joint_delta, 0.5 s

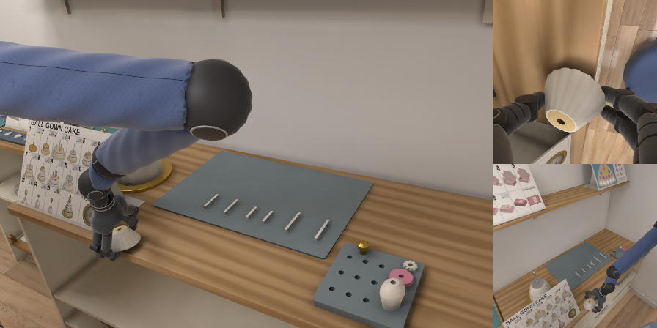R joints 76 62 -124 133 -28 -40 -48, 473 -232 28, 28 25 -93, -96 0 -29, 73, tips 0 -51 177, 15 41 178, -15 48 178. Torso joints 905. Base. Camera -150 -1113 788, 72 49 -49, 52 -85 -10

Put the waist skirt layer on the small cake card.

R505502502506491500508484t500514498i500493499m500485498 B500500500
